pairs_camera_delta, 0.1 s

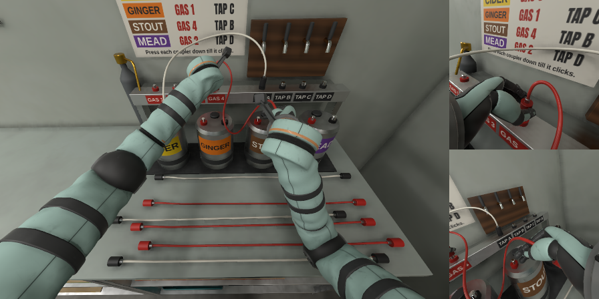R 111 -96 445, -42 -23 88, 87 -39 31, 0, tips 11 49 101, 18 36 103, 3 38 105. L -32 -254 593, 50 -10 86, 79 47 -40, 14, tips 14 -26 103, 18 -52 104, 4 -54 105. Base. Head 0 32. Camera 531, -2 -70 -71

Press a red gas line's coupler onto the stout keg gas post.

R: position x=+0 y=+0 z=+0 grip=+1 thumb thumb_x=+7 thumb_y=+29 thumb_z=-20 index index_x=-4 index_y=-22 index_z=-14 middle middle_x=+2 middle_y=-13 middle_z=-9 | L: position x=+0 y=+2 z=+3 rotation rx=+0.0 ry=+0.0 rz=+0.3 grip=-14 thumb thumb_x=+2 thumb_y=-23 thumb_z=-9 index index_x=-2 index_y=+16 index_z=-7 middle middle_x=+0 middle_y=+10 middle_z=-4 | base forward=+0 left=+0 turn_left=+0.0
